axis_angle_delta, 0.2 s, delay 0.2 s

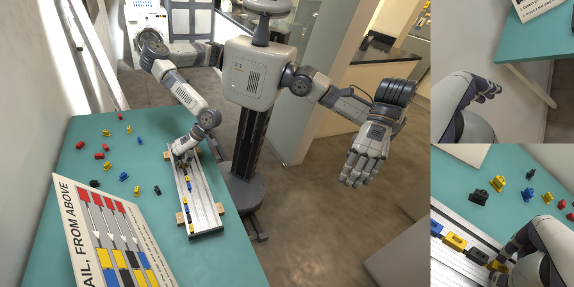R 535 -34 40, 0 0 -100, 77 -64 0, 1, tips 15 36 124, 16 58 125, 7 45 63, -10 42 56, -22 42 50. L 406 463 241, 0 0 -100, -100 0 0, 96, tips 15 12 123, 21 -106 124, 4 -106 125, -13 -107 122, -28 -104 102. Base. Camera 973 347 663, -66 -37 -66, -54 84 7

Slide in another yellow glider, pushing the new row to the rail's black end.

right position: 5.7 6.6 -0.1; rotation: 0.47 -0.86 0.22 0.3; gripper: 0.0; thumb: 0.2 1.2 -0.4; index: 0.2 -1.0 -0.4; middle: 0.0 0.0 0.0; ring: 0.0 0.0 0.0; little: 0.0 0.0 0.0
left position: 0.0 0.0 0.0; rotation: -0.99 0.11 -0.12 0.1
base: 0.0 0.0 0.0
